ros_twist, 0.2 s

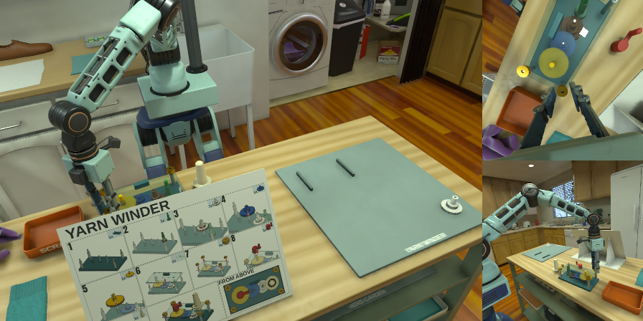R 511 -286 88, 0 0 -100, 66 75 0, 35. Base. Camera 1272 -154 740, -75 25 -61, 36 93 -6

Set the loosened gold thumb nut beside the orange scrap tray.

twist: {linear: {x: 0.001, y: 0.001, z: -0.002}, angular: {x: 0.00, y: 0.00, z: -0.03}}
gripper: {position: 0.035}
cmd_vel: {linear: {x: 0.000, y: 0.000}, angular: {z: 0.00}}
